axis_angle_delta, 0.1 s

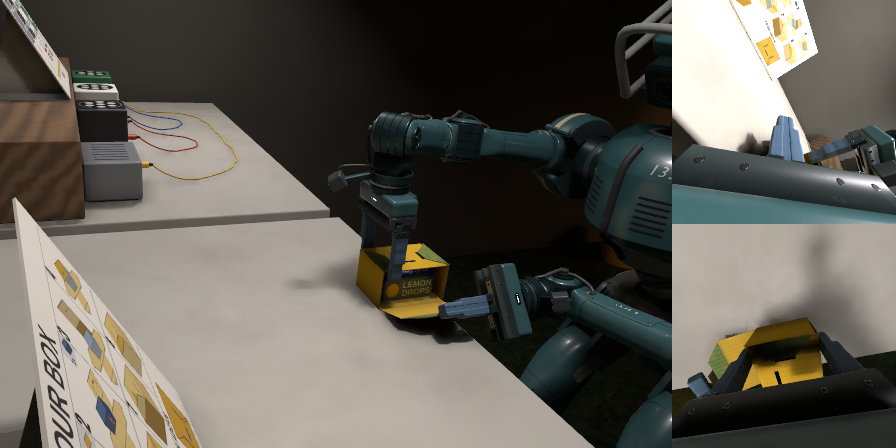R 598 -39 66, 0 0 -100, 0 -100 0, 88. L 562 113 50, 100 0 0, 0 -63 78, 0. Base. Camera 1059 760 474, -40 -85 -36, -92 39 9

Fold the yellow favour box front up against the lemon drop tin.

right position: 0.0 0.0 0.0; rotation: -0.71 0.65 0.27 0.1; gripper: 8.6
left position: -0.1 -0.3 -0.5; rotation: -1.00 0.09 -0.02 0.9; gripper: 0.2
base: 0.0 0.0 0.0
